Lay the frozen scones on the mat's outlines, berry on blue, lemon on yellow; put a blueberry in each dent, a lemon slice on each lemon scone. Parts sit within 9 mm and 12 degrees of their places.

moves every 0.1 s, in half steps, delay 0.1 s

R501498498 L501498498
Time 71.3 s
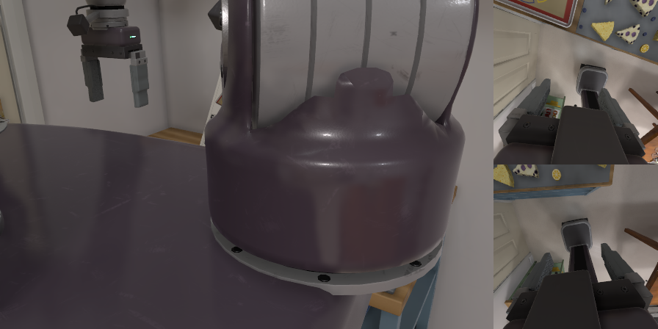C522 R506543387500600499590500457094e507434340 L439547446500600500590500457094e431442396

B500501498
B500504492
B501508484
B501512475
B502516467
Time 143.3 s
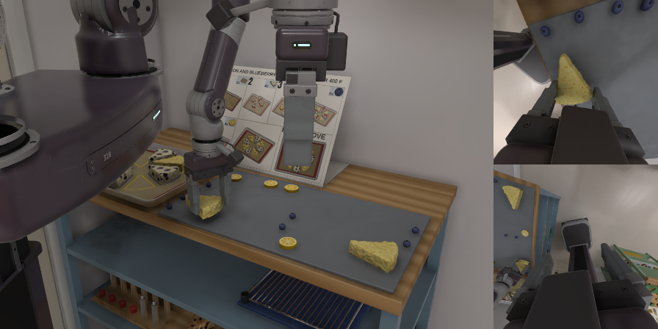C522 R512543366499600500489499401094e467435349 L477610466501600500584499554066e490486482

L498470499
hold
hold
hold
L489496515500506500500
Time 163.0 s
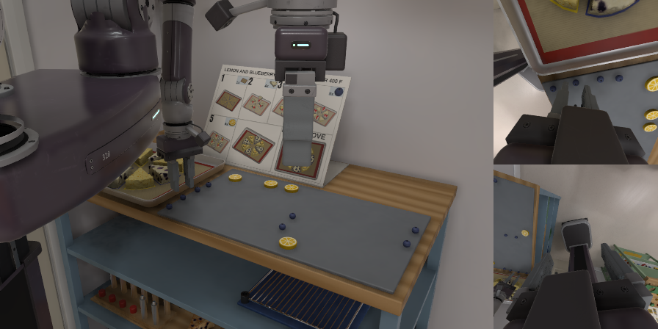C522 R512543366499600500489500401094e467435349 L458613488500600500583500556028e460488498

L499518497
L499508497
L499502497
hold
L500500500500500500484
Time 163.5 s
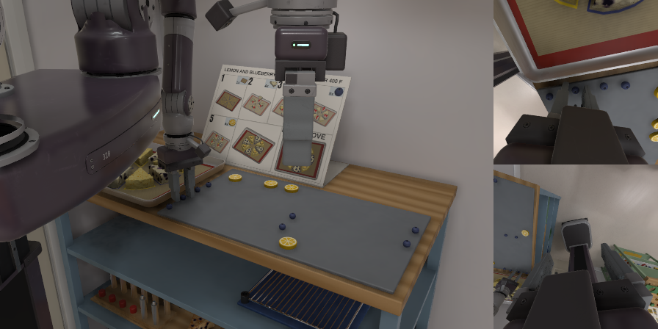C522 R512543366499600500489500401094e467435349 L458617488500600500583500556028e460491498

hold
L499498497
hold
L499494497
L498482499
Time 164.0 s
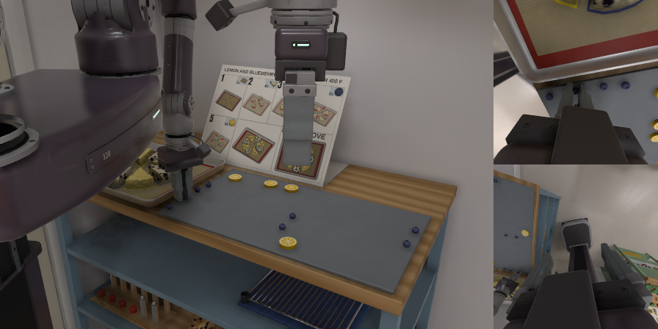C522 R512543366499600500489499401094e467435349 L458617488500600500583500556014e460491498

L498468499
L499456497
L501452498
L501470498
L498490499
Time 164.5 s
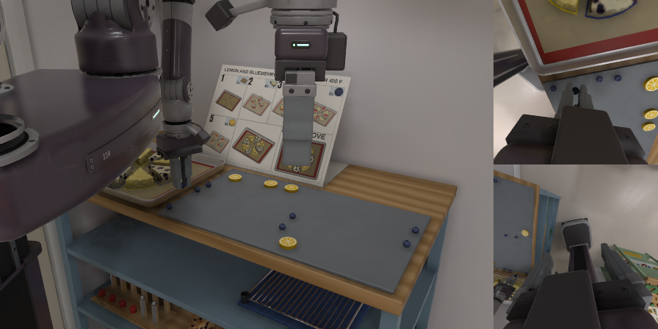C522 R512543366499600500489499401094e467435349 L458607488500600500583500556014e460481496

hold
hold
hold
hold
hold
hold
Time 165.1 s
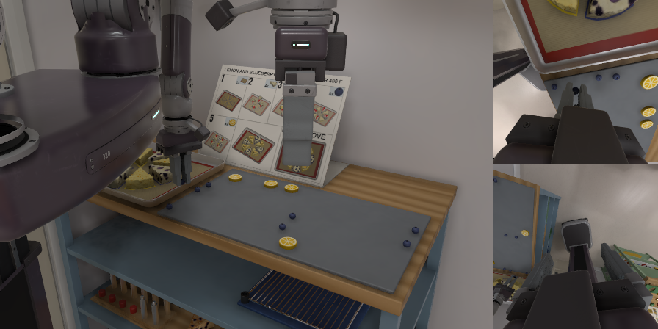C522 R512543366499600500489500401094e467435349 L458607488500600500583500556014e460481496

hold
L485496517500498500500
L470494539
L452490563500498500500
L435488584500496500500
L421488595500494500500
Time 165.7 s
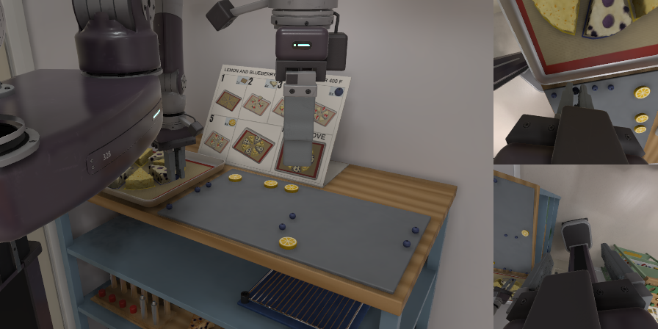C522 R512543366499600500489500401094e467435349 L450605499500600500582500558014e448479498

L413488598502494501500
L411490599503494499500
L407492597500494500500
L405496597501494503500
L404498594501494503500
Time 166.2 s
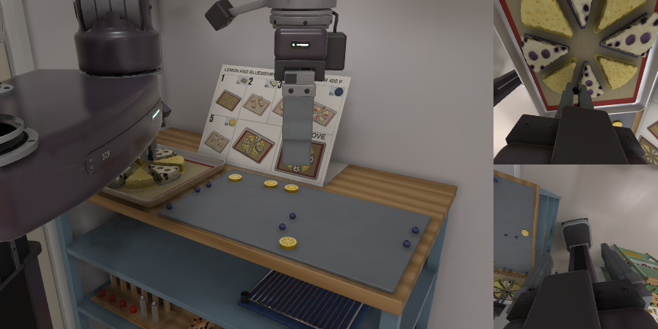C522 R512543366499600500489500401094e467435349 L426603527501600499578500562014e429483501

L412502582502494501500
L423504572502494501500
L445502551
L465500532502496501500
L484500515
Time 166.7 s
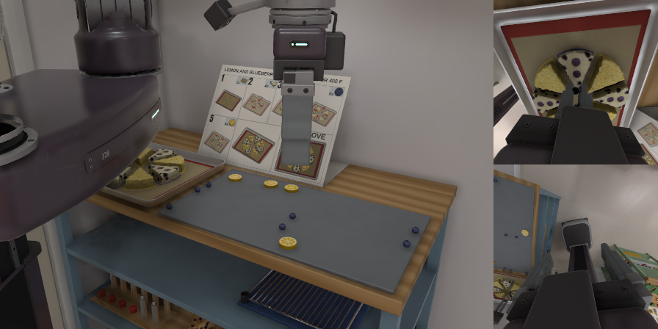C522 R512543367499600500489500401094e467435349 L406604546501600499575500566014e420495503

hold
L501498498
hold
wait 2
L503498499
hold
